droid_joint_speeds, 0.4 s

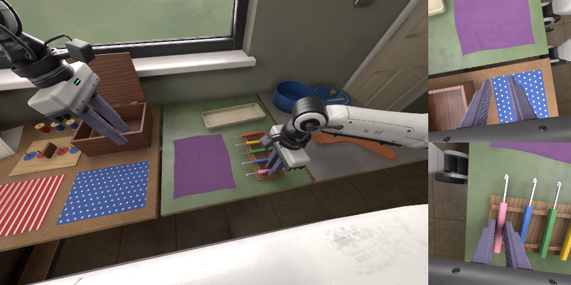R joints 69 65 -81 128 -104 87 -27, 345 -258 30, 0 0 -100, 100 -1 0, 17. L joints 119 50 -110 105 -64 79 -40, 442 188 202, 0 -21 -98, -100 1 -1, 32. Torso joints 305. Base. Head -10 52. Camera 144 -13 497, 61 -11 -79, -17 -98 0

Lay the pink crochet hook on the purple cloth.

[0.00, 0.00, 0.00, 0.00, 0.00, 0.00, 0.00, 0.94, 0.00, 0.00, 0.00, 0.00, 0.00, 0.00, 0.00, 0.75, 0.000, 0.000, 0.000, 0.000, 0.00, 0.00]
